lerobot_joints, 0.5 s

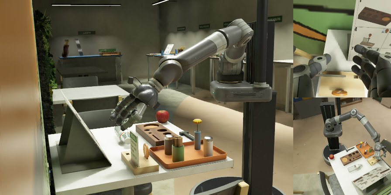R joints -89 62 -54 76 30 25 102, 586 648 908, 66 29 -69, 40 -92 0, 55, tips 0 -40 175, 30 38 178, 0 38 178, -30 38 178. Torso joints 680. Base. Camera 407 1778 1214, 7 -98 -18, -100 -7 -3
{"j1.pos": -89.5, "j2.pos": 61.7, "j3.pos": -54.4, "j4.pos": 76.3, "j5.pos": 30.5, "j6.pos": 25.0, "j7.pos": 102.0, "grip.pos": 36, "thumb_x.pos": 0.0, "thumb_y.pos": -40.1, "thumb_z.pos": 175.5, "index_x.pos": 30.3, "index_y.pos": 38.1, "index_z.pos": 178.1, "middle_x.pos": 0.0, "middle_y.pos": 38.1, "middle_z.pos": 178.0, "ring_x.pos": -30.3, "ring_y.pos": 37.9, "ring_z.pos": 177.9, "t1.pos": 679.5, "forward.pos": 0.0, "left.pos": 0.0, "turn_left.pos": 0.0}

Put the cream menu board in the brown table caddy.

{"j1.pos": -89.2, "j2.pos": 61.9, "j3.pos": -54.3, "j4.pos": 75.9, "j5.pos": 30.5, "j6.pos": 25.1, "j7.pos": 102.0, "grip.pos": 36, "thumb_x.pos": 0.0, "thumb_y.pos": -39.5, "thumb_z.pos": 175.3, "index_x.pos": 30.3, "index_y.pos": 37.6, "index_z.pos": 178.0, "middle_x.pos": 0.0, "middle_y.pos": 37.7, "middle_z.pos": 177.9, "ring_x.pos": -30.3, "ring_y.pos": 37.8, "ring_z.pos": 177.8, "t1.pos": 679.5, "forward.pos": -76.5, "left.pos": 0.0, "turn_left.pos": -0.1}
